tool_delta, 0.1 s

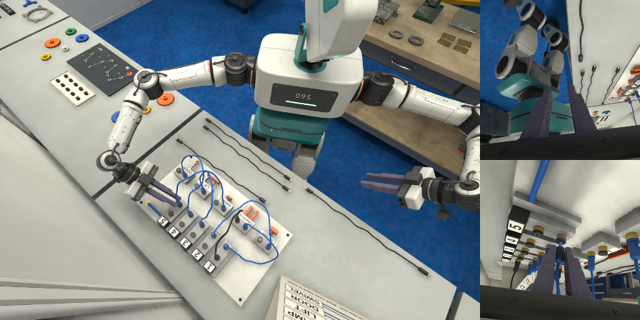R -231 836 302, 69 68 -25, 34 0 94, 15. L 432 736 338, -53 71 47, -67 0 -74, 27. Base. Camera 1767, 0 87 49, 100 0 0

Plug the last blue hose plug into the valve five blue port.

R503498502500500500486 L500500500 B500500500
